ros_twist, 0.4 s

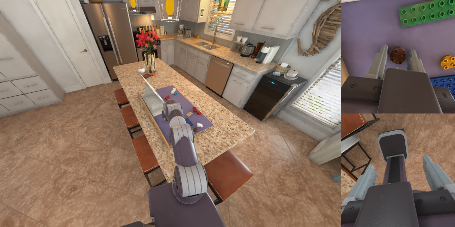R 330 -114 1221, 0 0 -100, 0 -100 0, 94. L 104 796 953, 2 29 -96, 100 -6 0, 41. Base. Head 76 45. Camera -40 82 1743, 17 69 -71, 97 -24 0

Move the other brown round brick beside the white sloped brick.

right_twist: {linear: {x: 0.000, y: 0.000, z: 0.000}, angular: {x: 0.00, y: 0.00, z: 0.00}}
right_gripper: {position: 0.094}
left_twist: {linear: {x: 0.003, y: -0.001, z: 0.011}, angular: {x: 0.00, y: 0.00, z: 0.00}}
left_gripper: {position: 0.001}
cmd_vel: {linear: {x: 0.000, y: 0.000}, angular: {z: 0.000}}
head: {pan: 0.00, tilt: 0.00}
